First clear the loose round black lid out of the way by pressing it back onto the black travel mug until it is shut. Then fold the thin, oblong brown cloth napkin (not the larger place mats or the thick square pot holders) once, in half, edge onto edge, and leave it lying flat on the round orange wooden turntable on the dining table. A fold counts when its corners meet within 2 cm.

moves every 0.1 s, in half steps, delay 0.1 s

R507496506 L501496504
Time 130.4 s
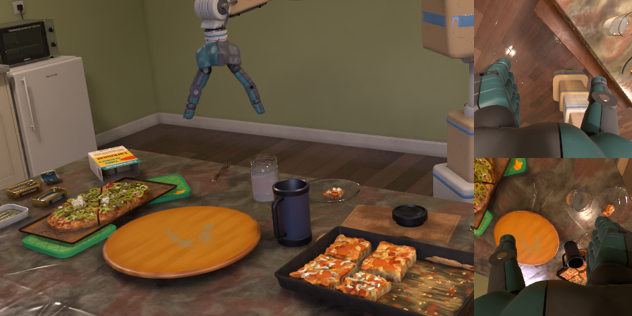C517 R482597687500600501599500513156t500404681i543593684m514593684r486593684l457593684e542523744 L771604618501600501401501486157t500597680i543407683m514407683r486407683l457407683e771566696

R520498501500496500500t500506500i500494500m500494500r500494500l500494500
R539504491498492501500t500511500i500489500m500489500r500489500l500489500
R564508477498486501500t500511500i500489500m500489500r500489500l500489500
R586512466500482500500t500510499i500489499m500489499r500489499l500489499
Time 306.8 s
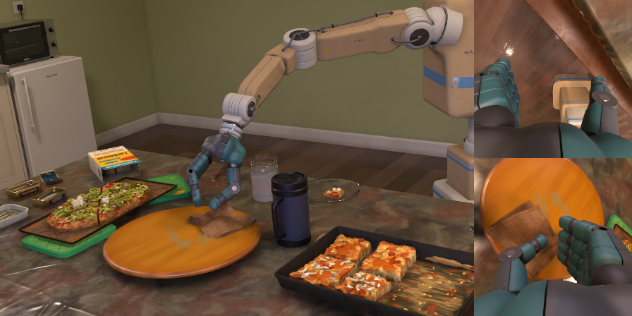C517 R466651655461578451409461512020t500476680i543522684m514522684r486522684l457522684e542574750 L771653618500600502401501487157t500597680i543407683m514407683r486407683l457407683e771613695

hold
hold
hold
hold
R502492506
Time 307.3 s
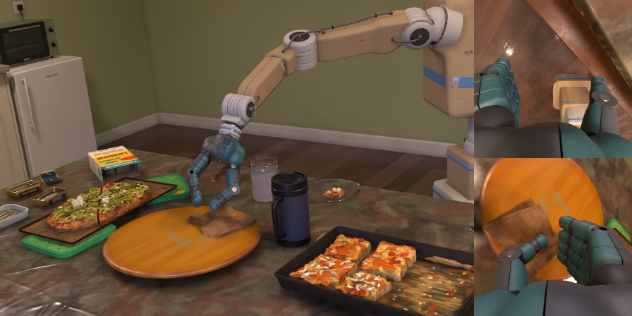C517 R466651655461578451409460510020t500476680i543522684m514522684r486522684l457522684e542574750 L771653618500600502401501487157t500597680i543407683m514407683r486407683l457407683e771613695

hold
hold
hold
R500500506501488497500
R501508508503476497500
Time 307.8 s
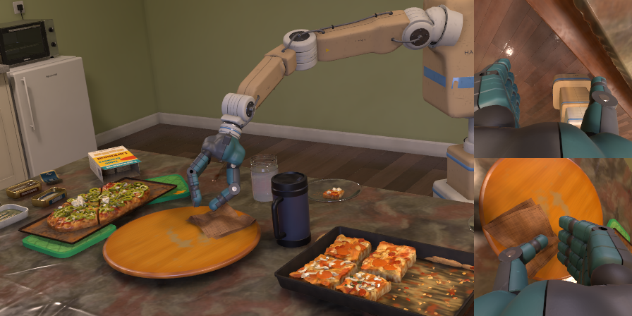C517 R466651655461578451409460508020t500476680i543522684m514522684r486522684l457522684e542575749 L771653618500600502401501487157t500597680i543407683m514407683r486407683l457407683e771613695

R502512506501470497500
R504510505502470499500
R506508504500480500500
R506504504500490500500
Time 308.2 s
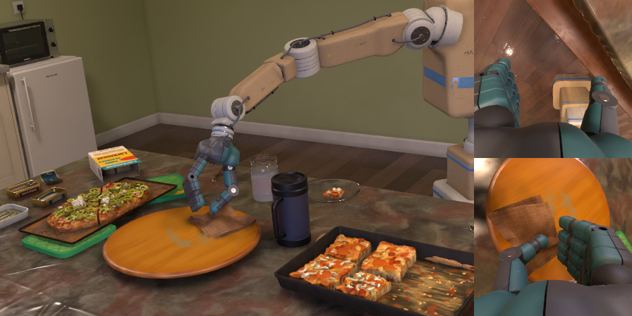C517 R466654655474579445408462488020t500476680i543522684m514522684r486522684l457522684e543582746 L771653618500600502401501487157t500597680i543407683m514407683r486407683l457407683e771613695

R502502506
R502504506
R503504507498500501500
R504500505497500499500
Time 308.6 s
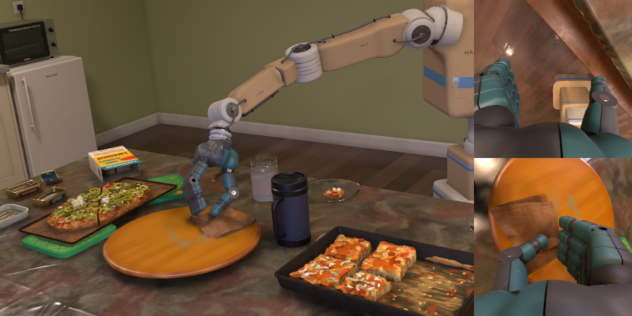C517 R466657655476579444408462486020t500476680i543522684m514522684r486522684l457522684e544584745 L771653618500600502401501487157t500597680i543407683m514407683r486407683l457407683e771613695

R504496505
hold
hold
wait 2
R504496505
